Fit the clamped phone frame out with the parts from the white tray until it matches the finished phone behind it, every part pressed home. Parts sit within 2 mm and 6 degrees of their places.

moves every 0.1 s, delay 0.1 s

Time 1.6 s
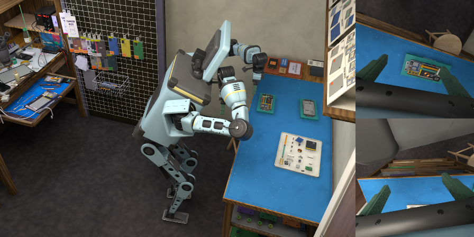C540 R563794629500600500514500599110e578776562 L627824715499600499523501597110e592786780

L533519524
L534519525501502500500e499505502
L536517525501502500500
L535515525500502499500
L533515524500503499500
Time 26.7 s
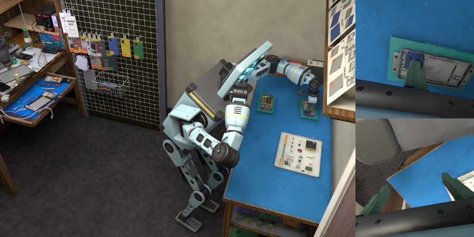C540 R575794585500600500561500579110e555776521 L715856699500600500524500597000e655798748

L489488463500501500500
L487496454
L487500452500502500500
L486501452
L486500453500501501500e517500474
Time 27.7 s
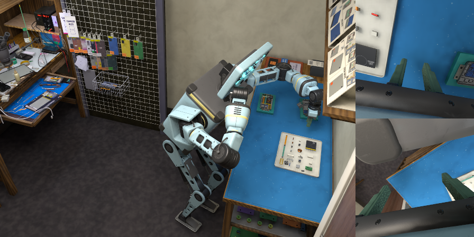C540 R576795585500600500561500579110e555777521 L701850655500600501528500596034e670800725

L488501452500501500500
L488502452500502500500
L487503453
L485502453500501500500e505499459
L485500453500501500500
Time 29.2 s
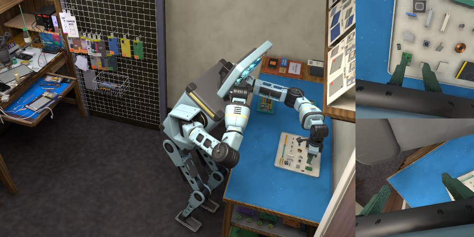C540 R575794585500600500561500579110e555776521 L683852583500600501535499594034e670801658

L499501494
hold
L500500500
hold
L500501500
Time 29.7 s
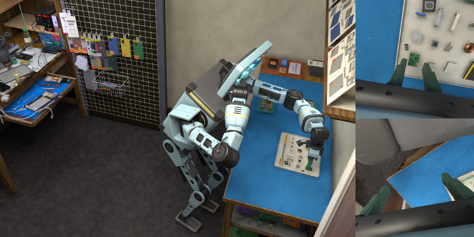C540 R575794585500600500561500579110e555776521 L682852579500600501536499593034e668801655

L501503499
L502505498
L504509498
L504513498500499500500
L503516499
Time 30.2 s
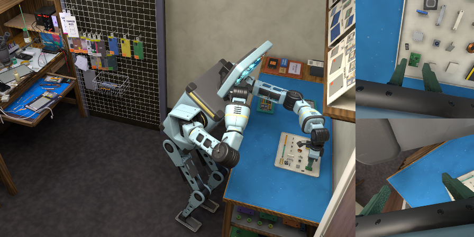C540 R575794585500600500561500579110e555776521 L683855579500600500536500593034e668802654

L502515499
L501512499
L500507500
hold
L500501500
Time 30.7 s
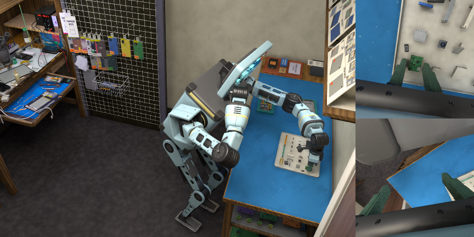C540 R575794585500600500561500579110e555776521 L684861578500600501535500594034e667806653

hold
hold
L500501501499500500500
L501502501
L501503501
hold
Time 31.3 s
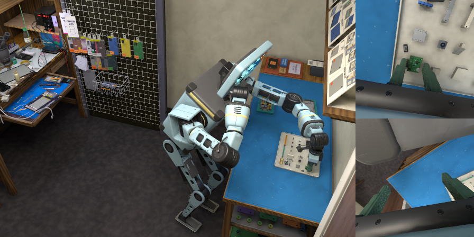C540 R575794585500600500561500579110e555776521 L684862579500600500535500594034e667806654

L500501500
L500501500500501500497
hold
L500500500
L500499500500500500497
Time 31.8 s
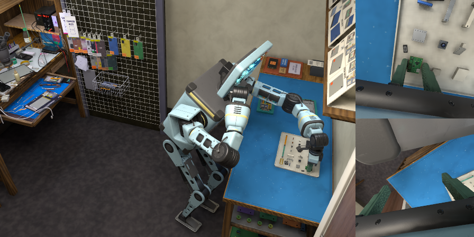C540 R575794585500600500561500579110e555776521 L684863579500600500535500594031e667807654

hold
L500500500500500500497
hold
L500500500500500500497
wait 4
L500497500
L500491500
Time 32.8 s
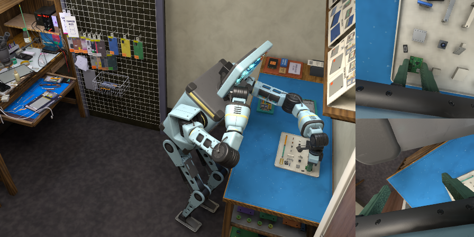C540 R575794585500600500561500579110e555776521 L684863579500600500535500594026e667806654

L500500500
hold
hold
hold
hold
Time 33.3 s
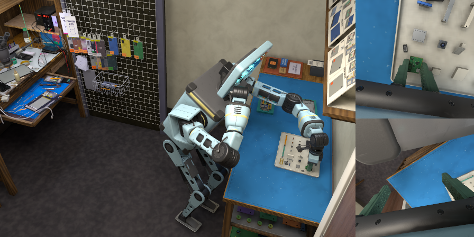C540 R575794585500600500561500579110e555776521 L684862579500600500535500594026e667806654

R500501499
R498506496e490500495
R496512491e479499490
R494521482e466504484
R492528474e455508481
R491534469e447511482
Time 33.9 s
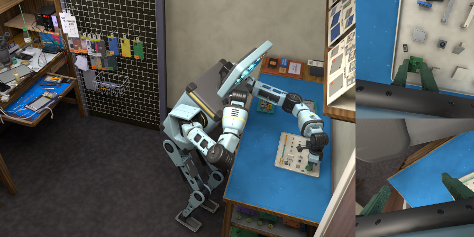C540 R574799581500600500561500579110e547777517 L684862579500600499535501594026e667806654

R493528474e454507488
R496515487
R499502497
hold
hold
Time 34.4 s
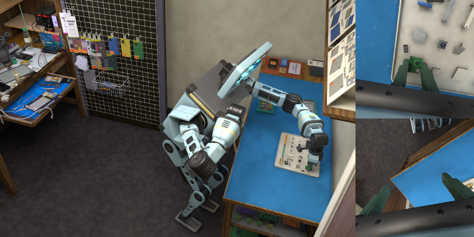C540 R571810571500600500561500579110e529780511 L684862579500600500535500594026e668807654

R504501494e495497500
R510503487e489494500
R517506477e485494499
R522509469
R524511466e494509497
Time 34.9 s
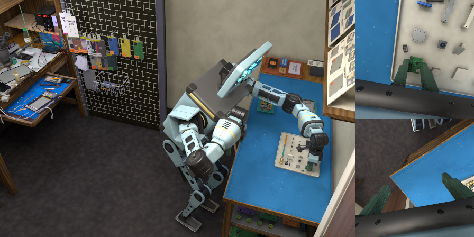C540 R575811566500600500561500579110e526779511 L684862579500600500535500594026e667807654

R522513468 Le501503500
R518509475e499508499
R512507483
R507500491
hold
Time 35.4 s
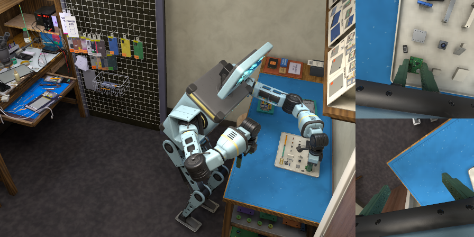C540 R586817551500600500561500579110e524783510 L684863579500600500535500594026e668808654

hold
hold
L500496500
L500490500
L500482501
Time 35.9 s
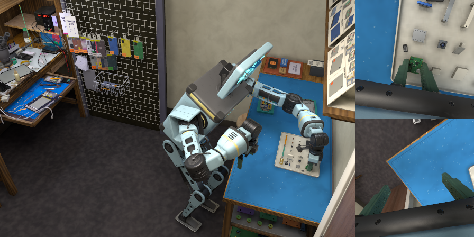C540 R586817551500600500561500579110e524783510 L684862579500600500535500594026e668807654

L501477506
L504481520
L508490535
L512497545500499500500
L513499547500498500500e514499546
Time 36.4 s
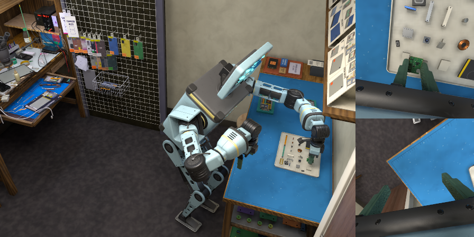C540 R586817550500600500561500579110e524784510 L686853587500600499535500593026e672804663

L512499548
L512499549501499501500
L512500548501498501500
L513499547
L513500548500498500500e500497545
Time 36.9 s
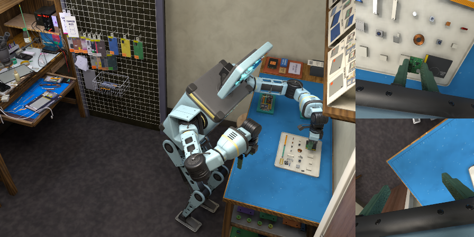C540 R586817551500600500561500579110e524783510 L692852613500600500533500595026e677804688

L513501549
L513500549
L513499548501499501500
L512499546501498501500
L511500545501498500500
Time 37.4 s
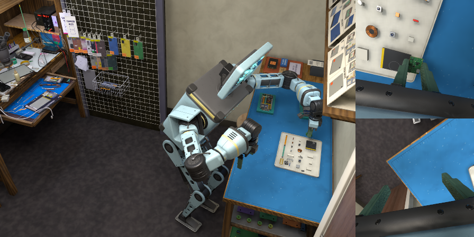C540 R586817551500600500561500579110e524784510 L699852639500600500530500595026e675803712

L510500545500498500500
L511500546
L512500547500499500500e485493533
L513499548501498500500
L512498548
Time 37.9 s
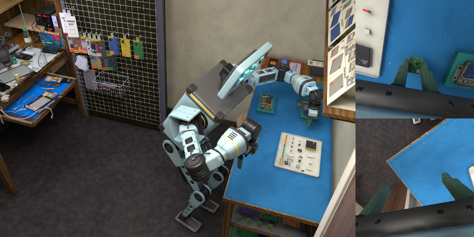C540 R586817551500600500561500579110e524784510 L704852664500600500528500596026e667802731

L511499548500499500500
L512501547500498500500
L513501547
L514501547501498500500
L514500548
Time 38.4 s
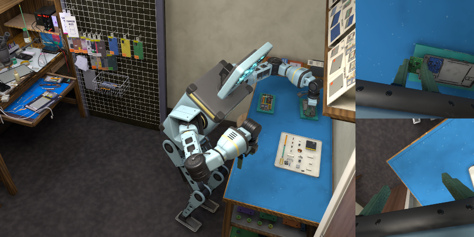C540 R586817551500600500561500579110e524784510 L711852689500600500525500597026e658800745

L514500549
L513500549500499500500
L513500547
L513500544
L510506535
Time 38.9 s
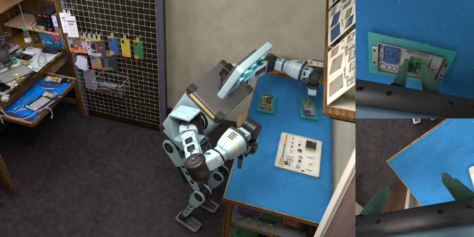C540 R586817551500600500561500579110e524784510 L718852715500600500523500597026e651798753

L506513524
L503514512
L501511504
L500506499
hold
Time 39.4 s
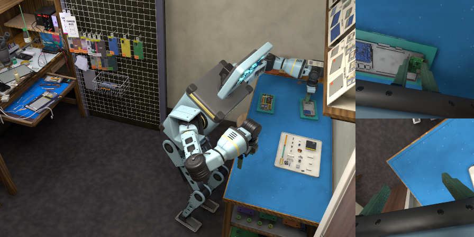C540 R586817551500600500561500579110e524784510 L721857727500600500523500597026e649798754

hold
hold
L499500500500500499500
L498501500
hold
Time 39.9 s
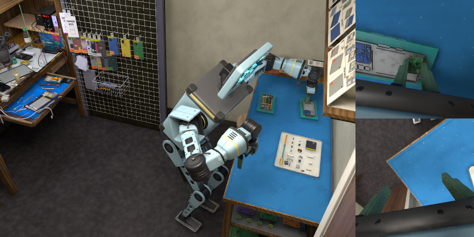C540 R586817551500600500561500579110e524784510 L720858726500600500523500597026e649798754

L500501499499500500500
hold
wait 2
L499501500
L499501501
hold
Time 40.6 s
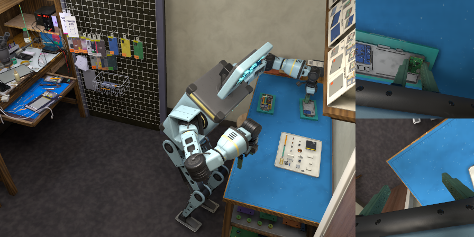C540 R586817551500600500561500579110e524784510 L720858726501600500523500597026e648798755

hold
hold
hold
L501500499
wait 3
L500499500500500500506
hold
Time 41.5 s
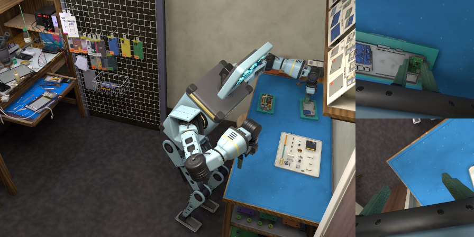C540 R586817551500600500561500579110e524784510 L720858726501600500523500597026e648798755

L500500500
hold
hold
hold
hold
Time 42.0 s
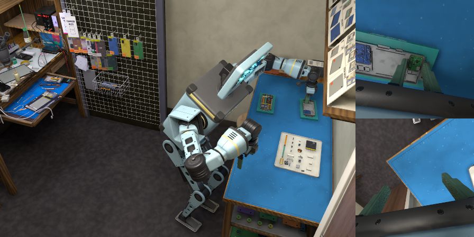C540 R586817551500600500561500579110e524784510 L720858726501600500523500597032e648798755

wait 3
L500499500
L500497500
L499496500
L498498499
L498500499500500500497
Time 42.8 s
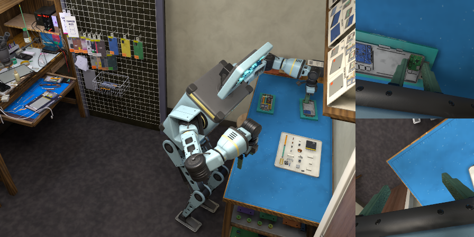C540 R586817551500600500561500579110e524784510 L720857726501600500523500597032e648798755

L498500499
L498500499500500500497
hold
L500500500500500500497
hold
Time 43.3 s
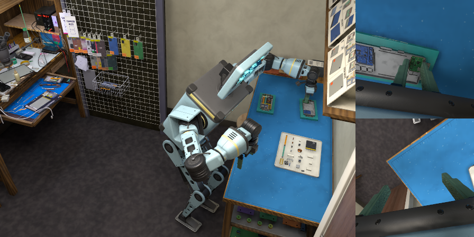C540 R586817551500600500561500579110e524784510 L719857726501600500523500597022e648798755

L500500500500500500497
hold
L500500500500500500497
hold
L500500500500500500497
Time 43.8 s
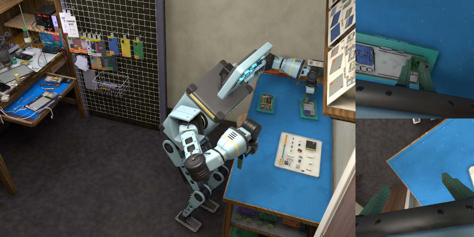C540 R586817551500600500561500579110e524784510 L719857726501600500523500597017e648798755

hold
L500500500500500500497
hold
L500500500500500500497
hold
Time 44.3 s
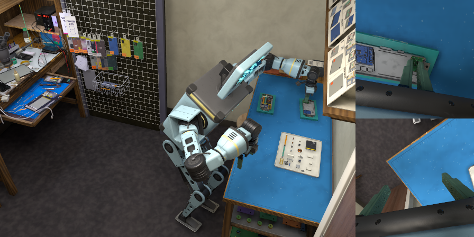C540 R586817551500600500561500579110e524784510 L719857726501600500523500597005e648798755

L500500500500500500497
L500501500
hold
L500502500
L500503500
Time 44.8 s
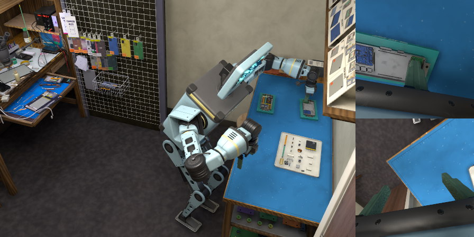C540 R586817551500600500561500579110e524784510 L719857726501600500523500597000e648798755

L500504500
L499504500
hold
L499501500
L500502500
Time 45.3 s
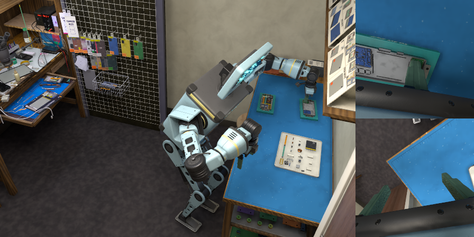C540 R586817551500600500561500579110e524784510 L719859726501600500523500597000e648798755

L500502499
L500502499
hold
L500503499
L501504499
hold
L501505499
hold
L501501500
hold
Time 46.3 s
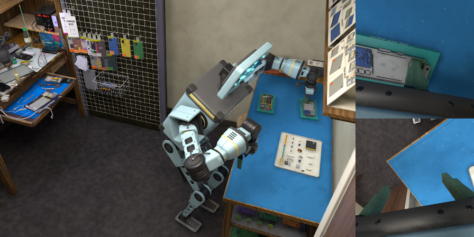C540 R586817551500600500561500579110e524784510 L719859726501600500522500597000e648798755

hold
hold
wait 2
L501496499
L501491499
L498484496
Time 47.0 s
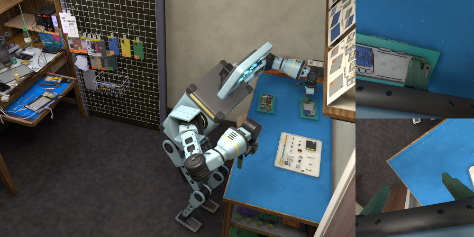C540 R586817551500600500561500579110e524784510 L719858725500600500523500597000e648798755

L494480491500500500517
L488486478
L483494465500501500500
L480498458500502500500
L479498457500502500500
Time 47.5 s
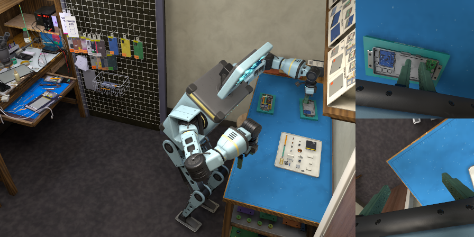C540 R586817551500600500561500579110e524784510 L714852714501600500524500597017e648797755

L478497457500502501500
L478497458500502501500
L478498458
L479499456500502500500
L479499456
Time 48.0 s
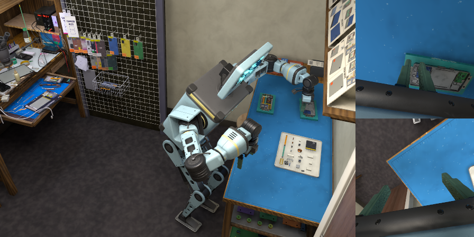C540 R586817551500600500561500579110e524784510 L702850691501600500526500596017e652799751

L479499457499502501500
L479499457e517503479
L477500456500502500500
L476499456
L475501457500502500500
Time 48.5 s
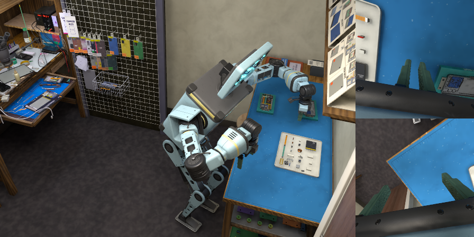C540 R586817551500600500561500579110e524783510 L691850667501600500530500595017e661801740

L476500458
L477499459500502501500
L478498459e516502464
L478498457500502500500
L479498456
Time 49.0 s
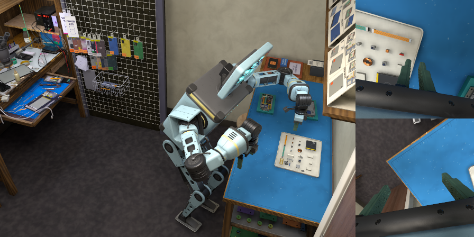C540 R586817551500600500561500579110e524784510 L678850645500600500532500595017e671805723

L479498455499502500500
L479499457
L480499460
L483499466e503499463
L487499472
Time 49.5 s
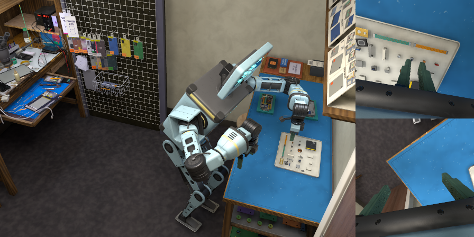C540 R586817551500600500561500579110e524784510 L667849622500600500535500594017e676807699

L491500480
L494501488
L497501495
hold
hold
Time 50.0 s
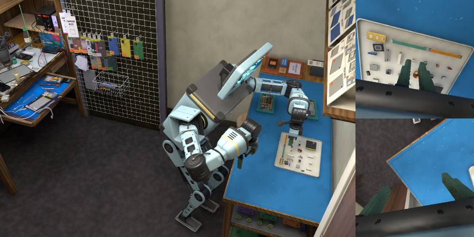C540 R586817551500600500561500579110e524784510 L664849614500600500535500594017e677807689

L502501500
L503502500500500500503
L505505499
L506508497500501500496
L508511496
L509513496
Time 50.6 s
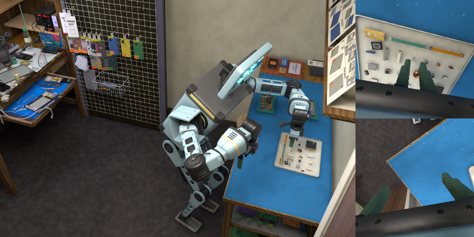C540 R586817551500600500561500579110e524784510 L666851613500600500535500594016e677808689

L507516498
L505518500
L503516500
L501512500
L501507499
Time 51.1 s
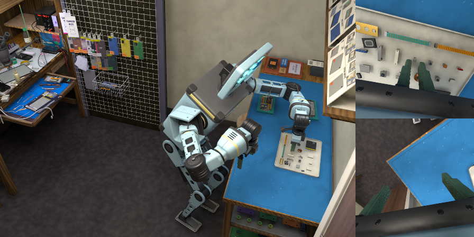C540 R586817551500600500561500579110e524784510 L669859612500600500535500594016e676812689

L500504499
hold
hold
L500500500
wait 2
L500501500
L500502499
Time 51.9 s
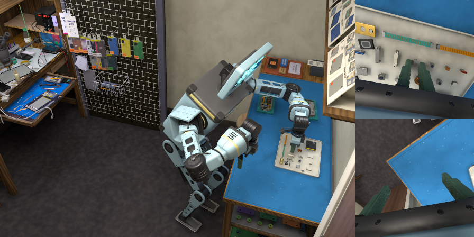C540 R586817551500600500561500579110e524784510 L669861612500600500535500594016e676813689

hold
hold
hold
L499500500500500501497
hold
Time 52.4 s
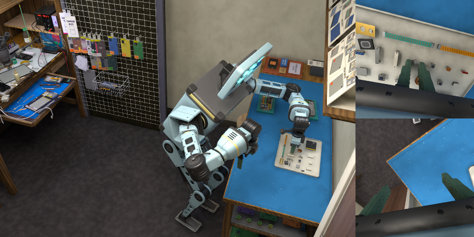C540 R586817551500600500561500579110e524784510 L669862612500600500535500594015e676813689

L500500500500500500497
hold
L500500500500500500497
hold
hold
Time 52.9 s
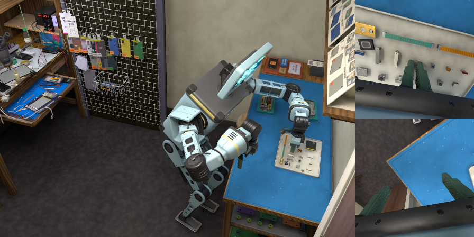C540 R586817551500600500561500579110e524784510 L669862612500600500535500594007e676813689

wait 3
L500496501
L500490501
L501481502
L504476507e502485505
L512480520
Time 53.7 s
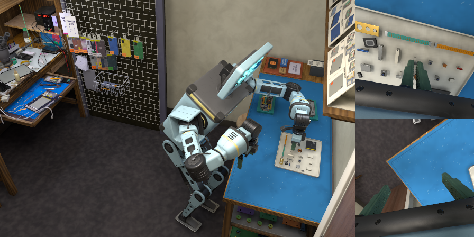C540 R586817551500600500561500579110e524784510 L669856613500600500535500594007e676811689

L519490534501499500500
L523496543501498500500
L524496545500498500500
L525497545500498500500
L525499546500498500500
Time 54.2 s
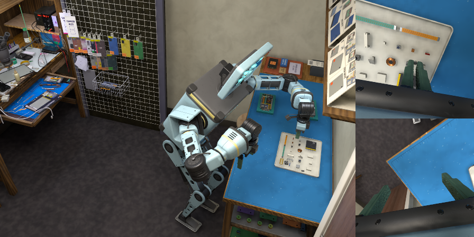C540 R586817551500600500561500579110e524784510 L680851633500600500533500594007e675807706

L524501547e488493542
L524500547500498500500
L524500545500498500500
L524502545501498500500
L525501544501498500500
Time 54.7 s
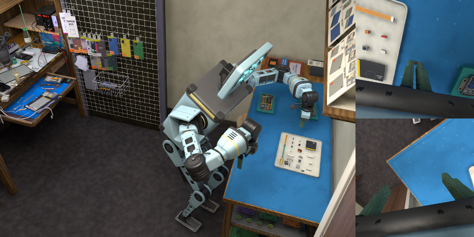C540 R586817551500600500561500579110e524784510 L693851658500600500530500595007e668804728

L526500543500498500500
L525500544500498500500
L523501545501498500500
L523501544501498500500
L523500544500498499500
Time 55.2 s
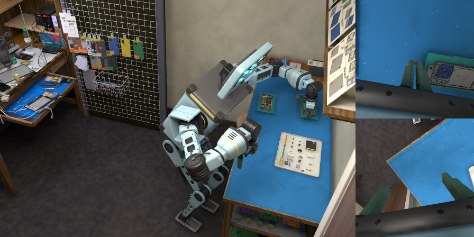C540 R586817551500600500561500579110e524784510 L706852682499600500526500596007e660802742

L523500544500498499500
L523500544500498500500
L523501543500498500500
L523501542
L523500543
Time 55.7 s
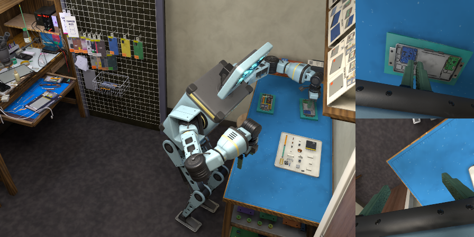C540 R586817551500600500561500579110e524784510 L718852705500600500523500597007e655800749

L521500542
L517506533
L512512522
L507513510
L503510503
